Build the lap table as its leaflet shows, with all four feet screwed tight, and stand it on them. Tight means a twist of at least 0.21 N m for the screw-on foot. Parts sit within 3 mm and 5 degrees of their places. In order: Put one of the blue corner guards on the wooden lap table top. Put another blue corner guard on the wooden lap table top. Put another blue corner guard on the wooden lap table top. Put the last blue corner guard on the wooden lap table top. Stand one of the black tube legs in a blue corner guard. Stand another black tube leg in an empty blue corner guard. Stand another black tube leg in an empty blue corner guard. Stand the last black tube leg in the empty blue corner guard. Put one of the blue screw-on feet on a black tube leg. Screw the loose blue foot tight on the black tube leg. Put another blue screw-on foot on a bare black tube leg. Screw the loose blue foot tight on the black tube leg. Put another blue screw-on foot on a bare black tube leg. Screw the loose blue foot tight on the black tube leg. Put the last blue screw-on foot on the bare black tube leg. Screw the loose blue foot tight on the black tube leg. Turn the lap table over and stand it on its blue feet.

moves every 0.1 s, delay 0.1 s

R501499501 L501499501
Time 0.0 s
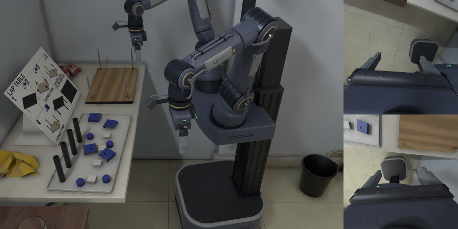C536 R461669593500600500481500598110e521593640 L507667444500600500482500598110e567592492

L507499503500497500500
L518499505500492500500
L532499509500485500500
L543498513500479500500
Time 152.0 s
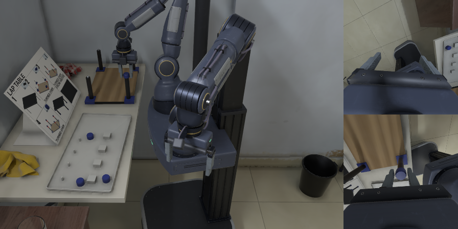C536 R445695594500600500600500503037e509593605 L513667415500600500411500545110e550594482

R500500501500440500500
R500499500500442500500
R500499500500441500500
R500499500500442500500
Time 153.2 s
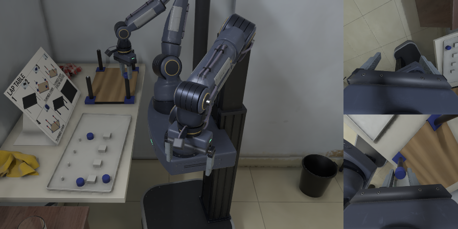C536 R446695594500600500417500556037e510597613 L513666415500600500411500545110e550594482

R500500500500441500500
R500500500500441501500
R500500500500441501500
R500500500500441500500e499507513
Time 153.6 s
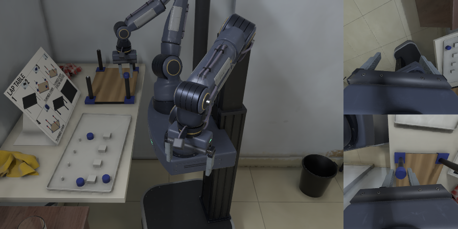C536 R446695594500600499403500477037e510598617 L513667415500600500411500545110e550594482

R500500500501441500500
R500499500500441500500
R501499500500444500500
R500500499500457500500
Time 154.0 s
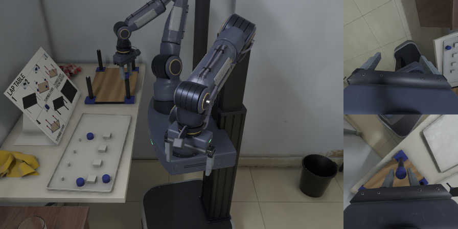C536 R446695595500600500452500412037e510601622 L513666415500600500411500545110e550594482

R500500500500472500484
R500500500500487500500
hold
hold
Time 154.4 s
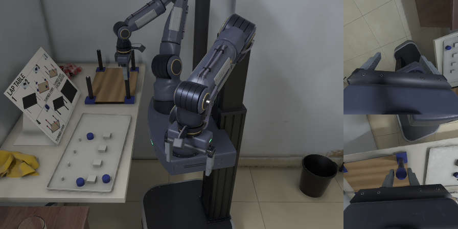C536 R446695595500600500495500400037e509603625 L513666415500600500411500545110e550594482

hold
hold
hold
hold
R500500500500523500490
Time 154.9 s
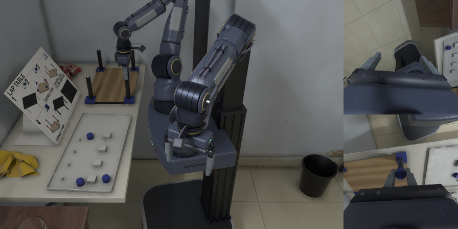C536 R446695594500600500495500400029e509603625 L513666415500600500411500545110e550594482

R500500500500546500500
R500500500500558500500
R500500500500559500500
R500500500500558500500
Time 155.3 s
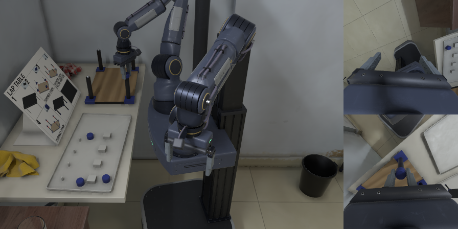C536 R446695594500600500438500422028e510601621 L513667415500600500411500545110e550594482

R500500500500559500500
R500500500500559500500
R500500500500559500500
R500500500500559500500e500497495
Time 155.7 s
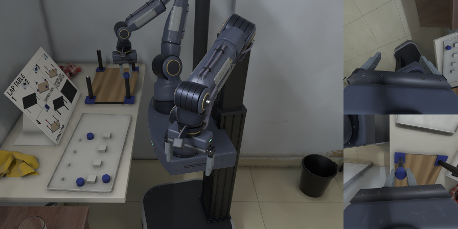C536 R446695594500600500400500494028e510598616 L513666415500600500411500545110e550594482

R500500500500558500500
R500500500500558500500
R500500500500560500500
R500500500500558500500
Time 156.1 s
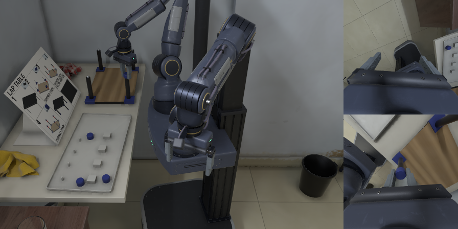C536 R446695594500600500428500570028e510597613 L513666415500600500411500545110e550594482

R500500500500558500500
R501500500500559500500
R501500501500560500500
R501500501500558500500
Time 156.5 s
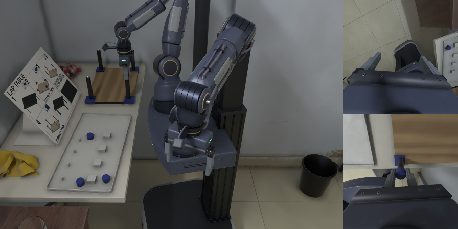C536 R445695594500600500504500600028e510595610 L513667415500600500411500545110e550594482

R501500501500559500500
R501500500500558500500
R501500500500559500500
R501500500500559500500
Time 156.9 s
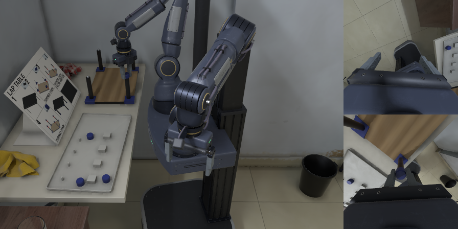C536 R445695594500600500576500565028e509594607 L513666415500600500411500545110e550594482

R501500500500560500500
R500500500500560500500
R500500501500559500500
R500500500500559500500
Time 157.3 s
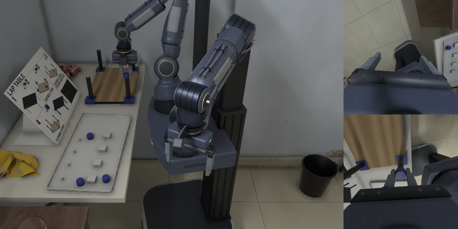C536 R445695594500600500599500486028e509593604 L513666415500600500411500545110e550594482

R500500500500555500500
R500500500500543500500
R500500500500528500515
R500500500500514500509
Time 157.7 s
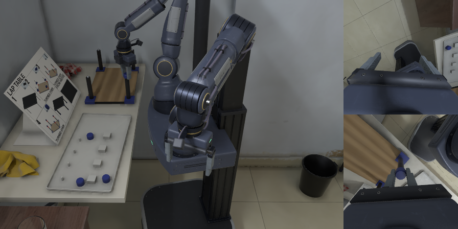C536 R445696594500600500568500426028e509592602 L513667415500600500411500545110e550594482

R500500500500505500500
hold
hold
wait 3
R500500500500477500500
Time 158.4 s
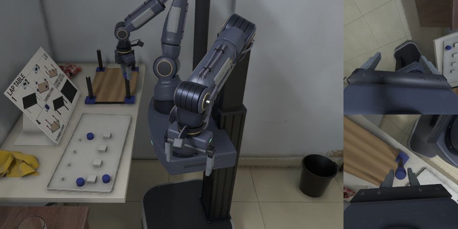C536 R445696594500600500562500421037e509592602 L513667415500600500411500545110e550594482

R500500500500454500500e501503508
R500500500500442500500
R500499500500440500500
R501499501500441500500
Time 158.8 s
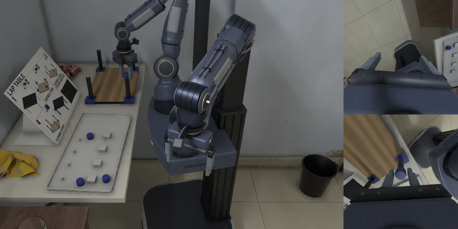C536 R445696594500600500592500462037e509593604 L513667415500600500411500545110e550594482

R501500500500442500500
R500500500500441500500
R499500500500441500500
R499500501500441500500
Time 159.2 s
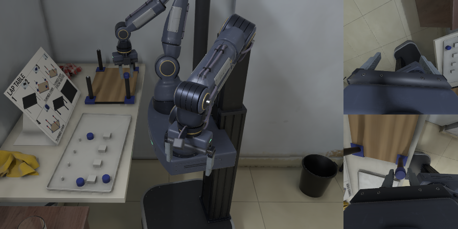C536 R445696594500600500590500543037e510594606 L513666415500600500411500545110e550594482

R500500500500440500500
R500500500500441500500
R500500500500441500500
R500500500500441500500
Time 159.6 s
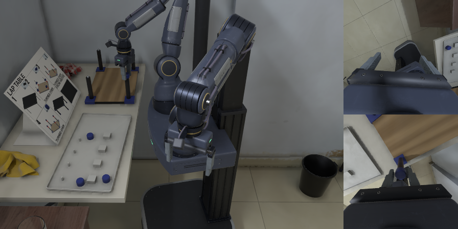C536 R445696594500600500529500596037e510595608 L513666415500600500411500545110e550594482

R500499500500441500500
R500499500500441500500
R500500500500440500500
R500500500501442500500e498504510
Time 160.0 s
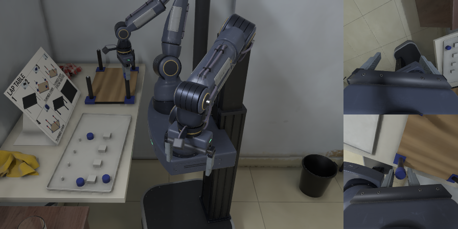C536 R446696594500600500447500585037e510596611 L513666415500600500411500545110e550594482

R500500500501442500500
R500500500500442500500
R500500500500441500500
R500499500500441500500
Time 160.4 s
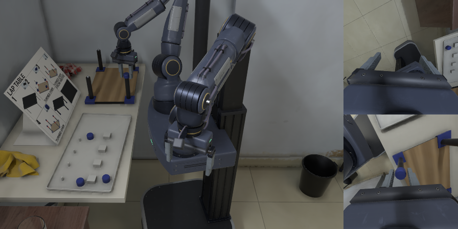C536 R446696594500600500402500519037e509597615 L513666415500600500411500545110e550594482

R500499500500440500500
R500500500500441500500
R500500500500441500500e499508513
R500500500500440500500
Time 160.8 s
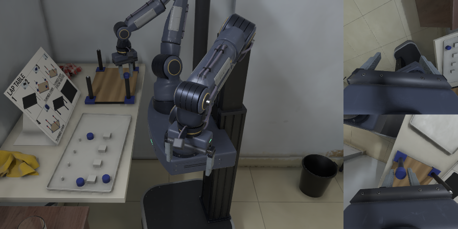C536 R446696594500600500420500440037e509599618 L513666415500600500411500545110e550594482

R500500500500444500500
R500500499500457500500
R500499499500473500483
R500499500499487500500
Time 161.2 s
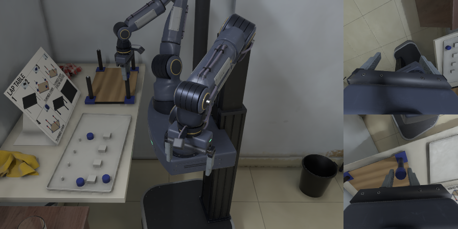C536 R446696594500600500484500401037e509602623 L513666415500600500411500545110e550594482

R500500500499496500500
R500500500
hold
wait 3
R500500500500523500500
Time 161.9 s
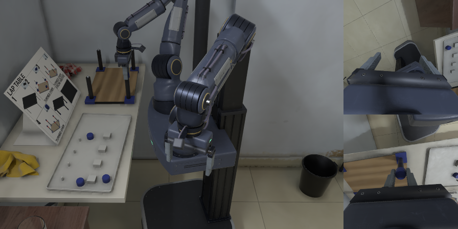C536 R445696594500600499495499400029e509603624 L513666415500600500411500545110e550594482

R500500500500546500500
R500500500500558500500
R500500500500559500500
R499500500500558500500
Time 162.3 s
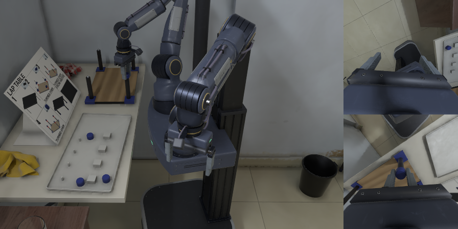C536 R446696594500600499446499416029e510601620 L513666415500600500411500545110e550594482

R499500500500560500500
R499500500500559500500
R500500500500560499500
R500500500500559499500
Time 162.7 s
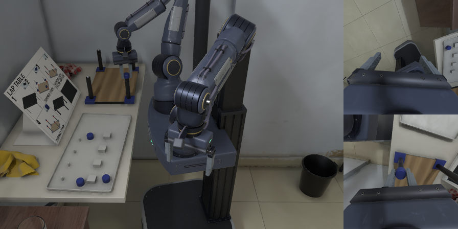C536 R446696594499600500402499482029e510598616 L513666415500600500411500545110e550594482

R500500500500559499500e498497495
R500500500500558499500
R500500500500559499500
R500500500500560499500
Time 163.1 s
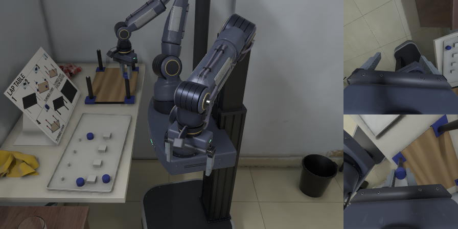C536 R446696594499600500421499561029e510597613 L513666415500600500411500545110e550594482

R500500499500558500500
R500500500499559500500
R500500500499558500500
R500500500500559500500
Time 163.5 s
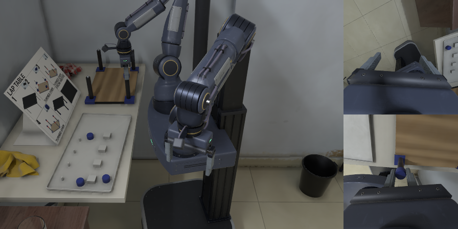C536 R446696594500600501493499600029e509595610 L513666415500600500411500545110e550594482

R500501500500560500500
R500501500500560500500
R500501500500560500500
R500501500499560500500
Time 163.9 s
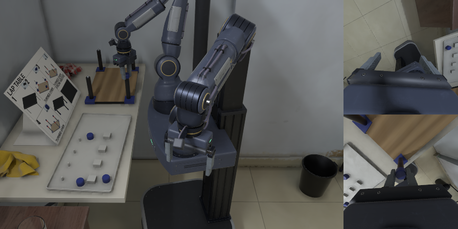C536 R445696594500600501568499573029e509594607 L513666415500600500411500545110e550594482

R500500500499560500500
R500500501500559500500
R500500500501560499500
R500500500500561500500
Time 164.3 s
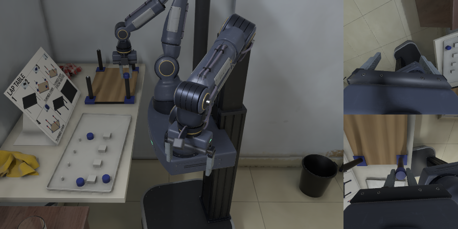C536 R445696594500600500600500499030e509593605 L513667415500600500411500545110e550594482

R500500500500558500500
R500500501500545500500
R500500501500530500500
R500500500500515500500
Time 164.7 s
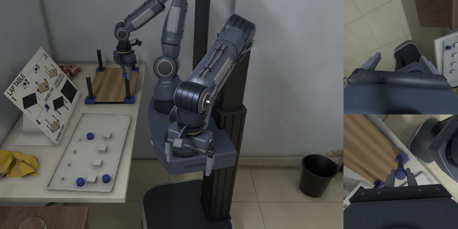C536 R445696594501600500572499431029e508592602 L513666415500600500411500545110e550594482

R499500500500506500500
hold
hold
R499500500500501500515
R499500500500501500511
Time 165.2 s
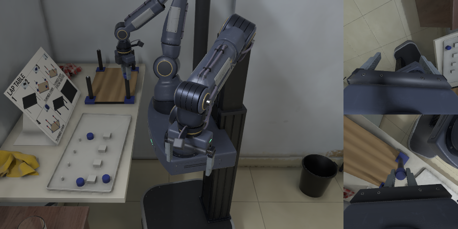C536 R445696594500600500562499422029e508592602 L513667415500600500411500545110e550594482

hold
hold
R500500500
hold
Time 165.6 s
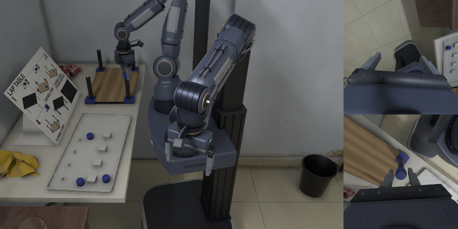C536 R445696594500600500562499421040e508592602 L513667415500600500411500545110e550594482

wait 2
R501484501e514503503
R501468498500499500500
R498461485500492501500
R495464468500484500500
